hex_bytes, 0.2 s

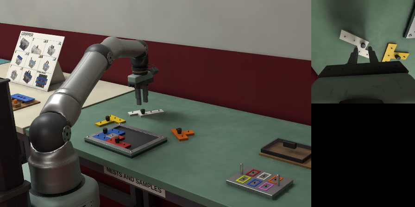R -94 627 1960, 0 100 0, -65 0 -76, 31. Camera 695, -2 31 95, 100 6 0

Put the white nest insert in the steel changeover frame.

7F58018CC800800800B90
